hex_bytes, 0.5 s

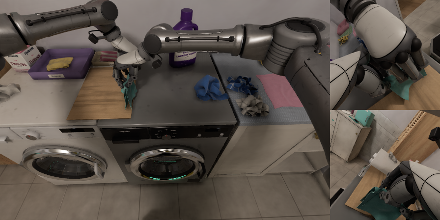R -156 411 490, -20 98 0, -98 -20 2, 0, tips 18 45 132, 25 61 135, 6 61 135, -11 56 131. L -156 413 570, -20 98 0, -98 -20 2, 0, tips 18 -45 132, 25 -62 135, 6 -61 134, -11 -57 131. Base. Head 0 49. Camera 549, 0 76 65, 100 0 0

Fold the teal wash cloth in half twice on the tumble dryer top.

8547A97D7804832721FFF80080080080080080080080080080080080085C7F67D6804838706FFF8008007F4800800800800800800800800800800800800800800
